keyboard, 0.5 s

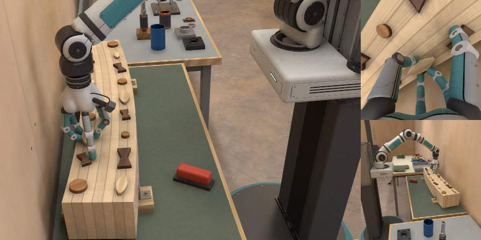R -242 665 927, 0 100 0, -100 0 -2, 27, tips 0 -23 147, 89 -29 145, 12 17 146, -13 17 146, -89 -29 145. Base. Camera 826, 0 56 83, 100 0 0

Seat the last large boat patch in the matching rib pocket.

> d1 r1 z4 thumb 0 -17 8 middle 5 14 7 ring -6 13 6
